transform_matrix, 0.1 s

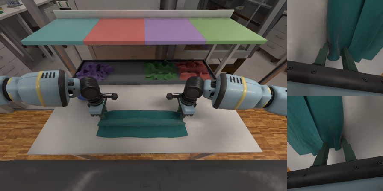R 449 -204 817, -6 0 -100, 100 0 -6, 34. L 450 218 816, -6 0 -100, -100 0 6, 33. Base. Head 0 52. Camera 176 0 1330, 62 0 -78, 0 -100 0
right matrix: 0.000 0.998 -0.057 0.449 1.000 0.000 0.001 -0.204 0.001 -0.057 -0.998 0.817; gripper: 0.034
left matrix: 0.003 -0.998 -0.055 0.450 -1.000 -0.003 0.001 0.218 -0.001 0.055 -0.998 0.816; gripper: 0.033
base: 0.000 0.000 0.000
head: -0.001 0.899

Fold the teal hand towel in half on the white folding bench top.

right matrix: -0.002 0.999 -0.045 0.445 1.000 0.002 -0.003 -0.205 -0.003 -0.045 -0.999 0.809; gripper: 0.029
left matrix: 0.002 -0.999 -0.049 0.446 -1.000 -0.002 0.000 0.219 0.000 0.049 -0.999 0.812; gripper: 0.028
head: -0.001 0.898
